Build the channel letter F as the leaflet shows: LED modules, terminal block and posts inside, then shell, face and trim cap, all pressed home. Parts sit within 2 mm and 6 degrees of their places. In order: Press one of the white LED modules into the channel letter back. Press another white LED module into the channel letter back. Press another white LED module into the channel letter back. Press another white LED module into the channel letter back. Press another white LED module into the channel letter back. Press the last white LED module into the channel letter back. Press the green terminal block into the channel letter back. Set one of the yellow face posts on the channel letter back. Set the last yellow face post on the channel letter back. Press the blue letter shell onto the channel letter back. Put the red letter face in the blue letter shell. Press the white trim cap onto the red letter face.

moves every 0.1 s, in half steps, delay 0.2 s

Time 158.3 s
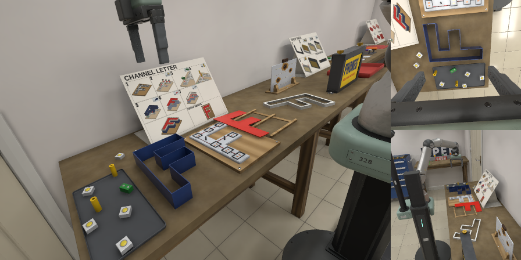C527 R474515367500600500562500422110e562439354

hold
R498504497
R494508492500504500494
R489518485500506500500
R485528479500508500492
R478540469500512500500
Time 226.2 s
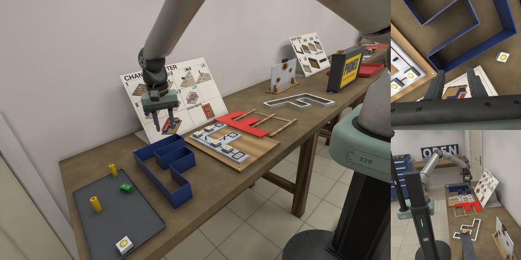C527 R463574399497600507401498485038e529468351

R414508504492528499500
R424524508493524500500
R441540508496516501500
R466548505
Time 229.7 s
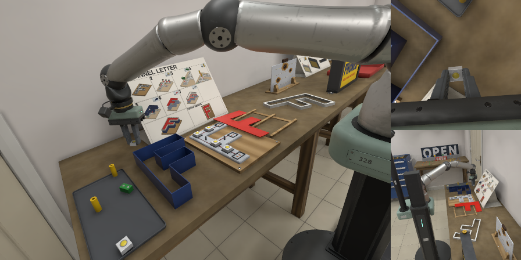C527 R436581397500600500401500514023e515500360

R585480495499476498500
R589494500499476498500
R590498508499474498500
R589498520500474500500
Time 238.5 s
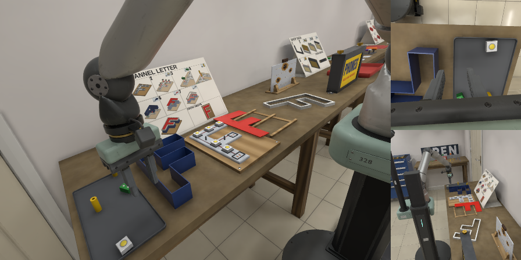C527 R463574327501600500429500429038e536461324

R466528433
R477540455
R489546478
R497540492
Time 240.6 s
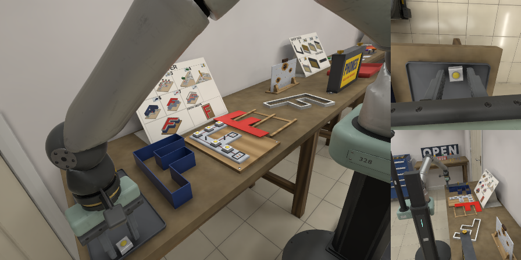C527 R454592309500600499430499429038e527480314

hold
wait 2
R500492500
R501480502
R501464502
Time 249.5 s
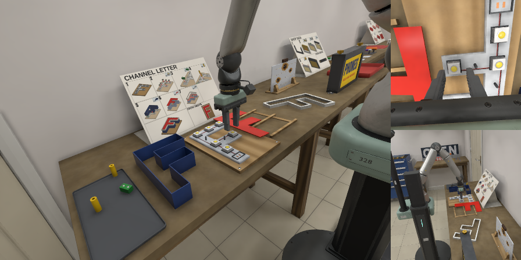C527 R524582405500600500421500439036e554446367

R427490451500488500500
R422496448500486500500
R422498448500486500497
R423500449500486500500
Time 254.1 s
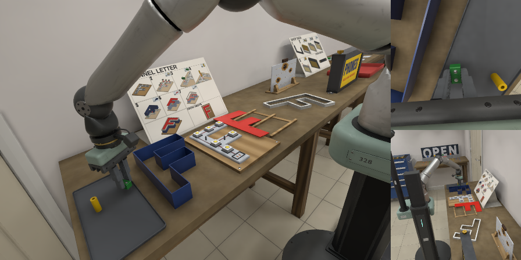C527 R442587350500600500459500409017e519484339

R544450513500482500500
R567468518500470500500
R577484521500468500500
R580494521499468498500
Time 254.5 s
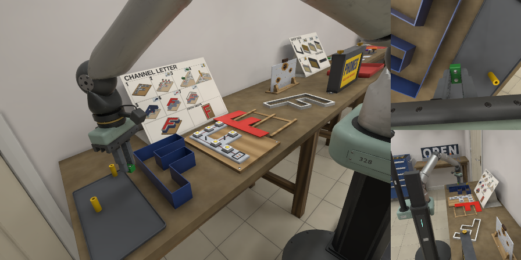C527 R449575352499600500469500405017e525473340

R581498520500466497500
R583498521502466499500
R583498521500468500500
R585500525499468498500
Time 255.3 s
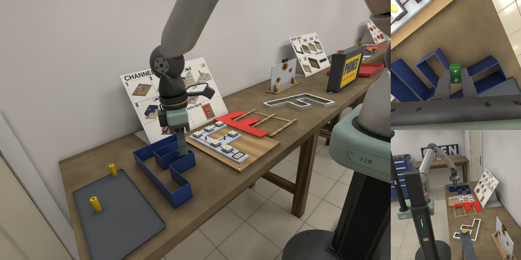C527 R486574362500600500521500402017e545450349

R583498521500468500500
R583498521499468498500
R581500520500466497500
R579506519502468499500
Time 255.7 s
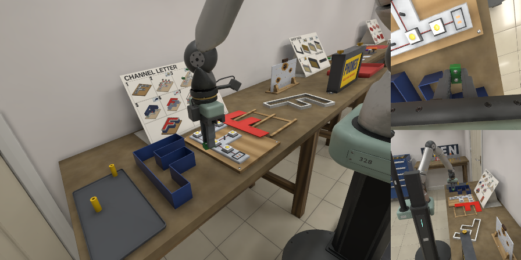C527 R504574367499600500545500411017e555442354

R570520518500478500500
R555534517499488498500
R533542511
R515542504
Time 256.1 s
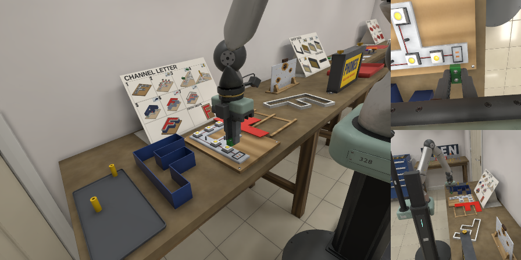C527 R521577371500600500562500421017e563439358

R506534501
R501522502
R500510500
hold
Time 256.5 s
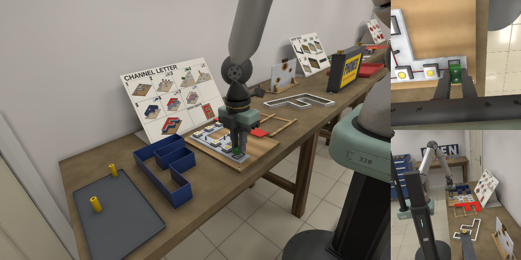C527 R524584372501600500563499422017e558442361

hold
hold
R498500501501500502500
R498504504
R500506503
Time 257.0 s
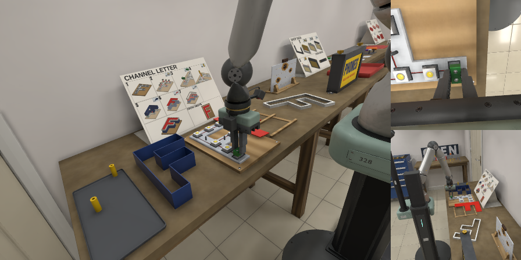C527 R524586372500600500563500422017e556443362

R498504501
R500504500
R500504500
R500504500
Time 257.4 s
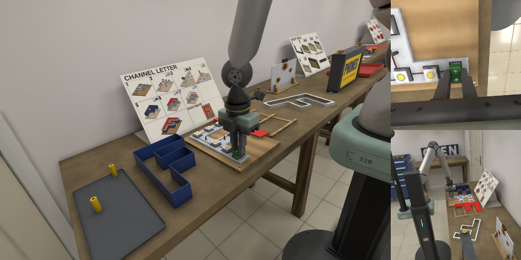C527 R524587372500600500563500422017e556444362

R500504500
R500504500
R500504500
R500506500
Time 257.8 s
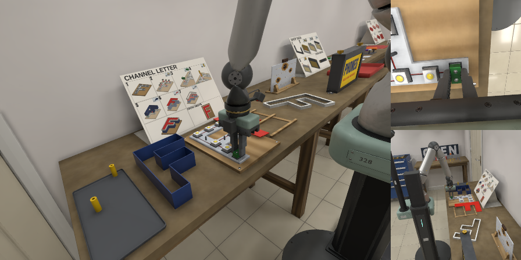C527 R524588372500600500563500422017e555444362

R498506501
R498508501
R498510501
hold
R498500501
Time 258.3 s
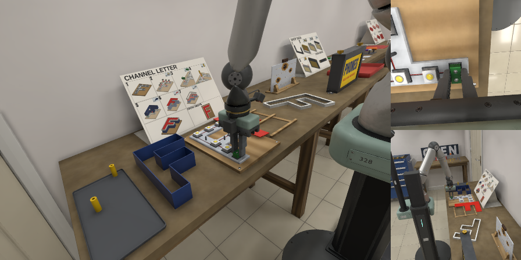C527 R524588372500600500563500422017e554445362

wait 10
R498498501
hold
R500500500
hold
hold
hold
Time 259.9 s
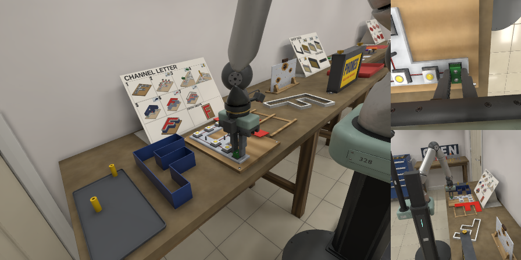C527 R524588372500600500563500422017e555444362

hold
hold
R498500501500500500515
R498500501500500500513
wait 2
R500498500
R500490500
R502478499
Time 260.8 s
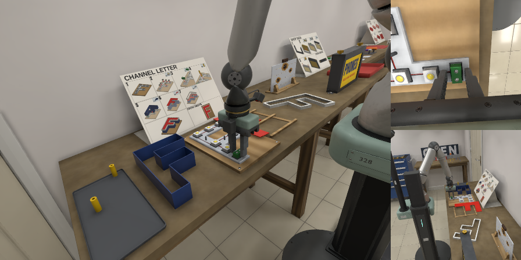C527 R523588373500600500563500422030e555444362

R500464497
R492454496
R472450488
R449454481
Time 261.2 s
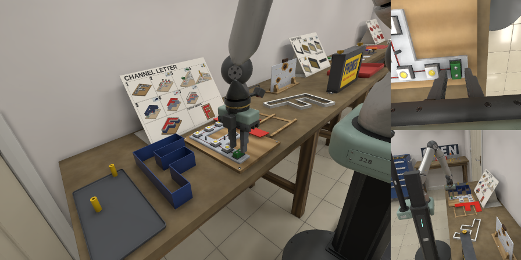C527 R524583372500600500563500422030e559441361

R428470473
R416486470
R412496468
R414500466500502500503
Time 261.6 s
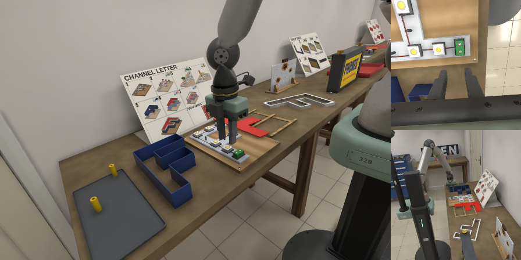C527 R515574369500600500563500422030e562439356

R414502466
R414502466
R414502466
R414502466
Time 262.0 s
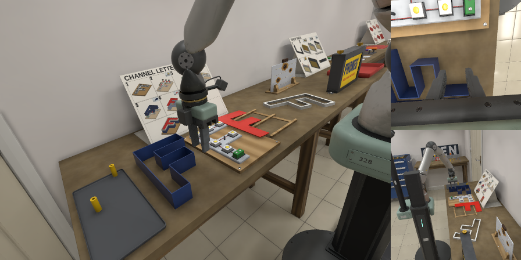C527 R493573361500600501562500421033e551445353

R414500466
R415500465
R414500466
R412500468
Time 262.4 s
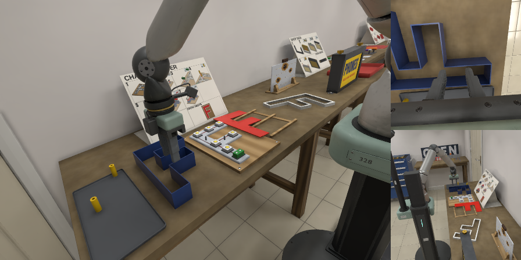C527 R474573353501600500562500421033e541454349

R414500466
R414500464
R412500465
R415502468
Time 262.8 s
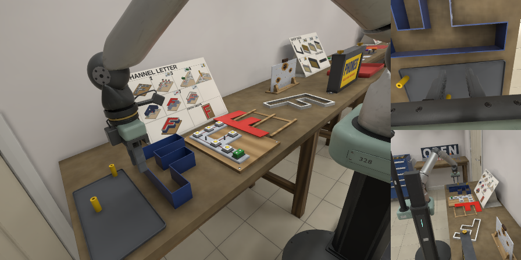C527 R455573346501600500562500421033e530465346

R420510469
R431520473
R450532482
R469536488
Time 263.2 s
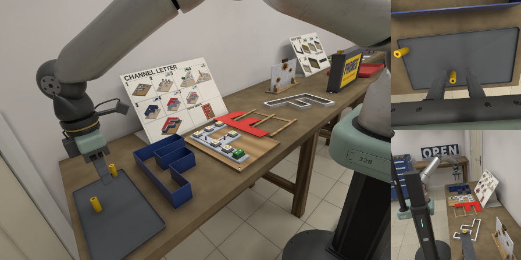C527 R436574338501600501562500421033e520483342

R484528495
R493520498
hold
hold
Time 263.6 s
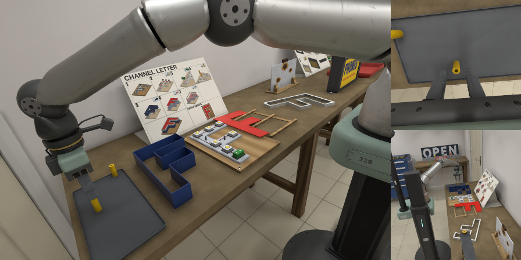C527 R428581335501600500562500421033e515497340

hold
hold
R500504500
R500510500
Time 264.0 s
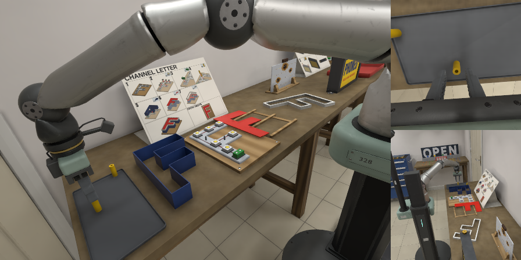C527 R428582335500600500562500421033e515498340

R500516500
R499520498
R499522498
R499522498
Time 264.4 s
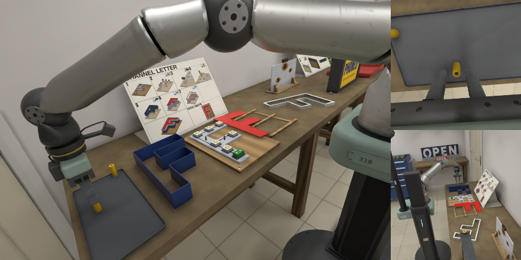C527 R428584335500600500562500421033e514499340

R500518500499498498500
R500512500
R500506500500500500500
hold
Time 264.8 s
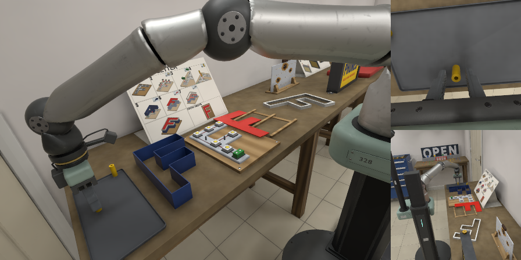C527 R428589335501600500563499422033e514503340

hold
R500500500500500500467
hold
hold
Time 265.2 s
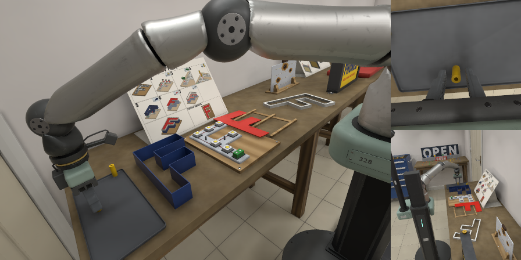C527 R428589335501600500562500422033e514503340

hold
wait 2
R500490500
R500480500
R501464502
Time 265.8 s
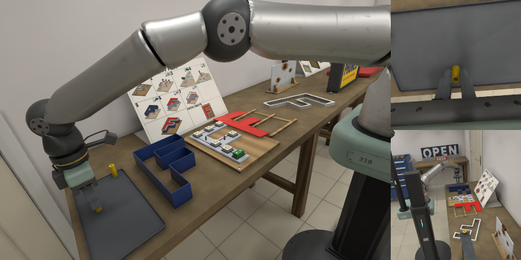C527 R428589335501600500562500422014e514503340

R501452502
R508438507
R518432514
R542446531
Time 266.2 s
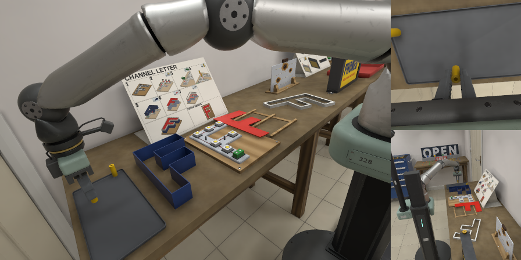C527 R428580335500600500562500422014e515498340

R566468546
R577484555
R577494555
R579500554
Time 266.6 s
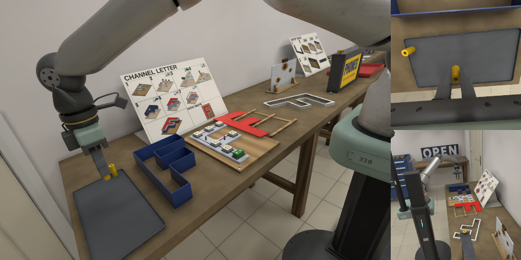C527 R439570343500600500562500422014e521480344

R579500554
R577500555
R577502555
R576500556
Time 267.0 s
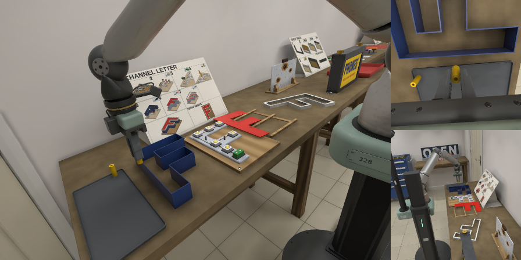C527 R455570354500600500562500422014e532464350

R576498556
R577498555
R580498555
R578500557
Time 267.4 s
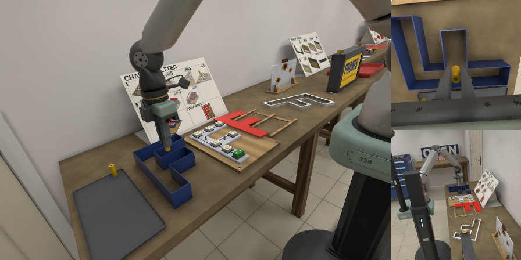C527 R474570368500600500562500422014e541454356

R577500555
R576500556
R576500556
R576498556
